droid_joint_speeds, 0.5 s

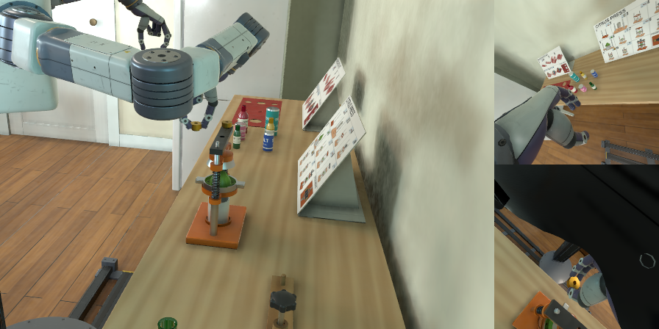R joints 80 61 -73 104 124 -112 -105, 396 -283 313, 0 2 -100, -93 38 0, 18, tips 15 28 124, 24 61 125, 5 62 125, -10 43 55, -22 42 51. L joints 101 81 -84 127 75 -77 47, 471 328 383, 0 1 -100, -100 0 0, 52, tips 15 -13 124, 24 -80 125, 7 -80 125, -10 -40 66, -21 -39 60. Torso joints 765. Base. Camera 34 -1243 636, 43 82 -38, 90 -44 7

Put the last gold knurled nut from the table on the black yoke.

[0.82, -0.34, -1.17, -0.25, -0.15, 0.02, -1.31, 0.96, 0.000, 0.000, 0.000, 0.000, 0.000, 0.000, 0.000, 0.000, 0.000, 0.000, 0.000, 0.000, 0.000, 0.000, 0.000, -0.02, -0.01, 0.02, 0.00, 0.00, -0.01, 0.00, 0.45, 0.000, 0.000, 0.000, 0.000, 0.000, 0.000, 0.000, 0.000, 0.000, 0.000, 0.000, 0.000, 0.000, 0.000, 0.000, -0.003, 0.000, 0.000, 0.000]
